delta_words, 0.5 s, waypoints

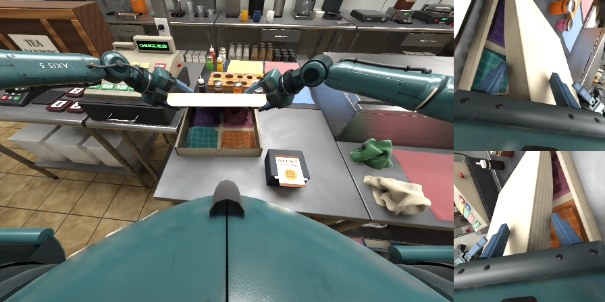R 101 316 479, -57 69 45, 69 70 -19, 74. L -158 314 482, 61 69 40, 70 -70 13, 75. Base. Head 0 52. Camera 492, 0 79 62, 100 0 0

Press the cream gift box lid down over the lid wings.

R left 1 down 18 near 3 tipnear 2 tipright 1 close 2 L right 2 down 17 near 4 tipnear 1 tipleft 1 close 4 B500500500 E499500
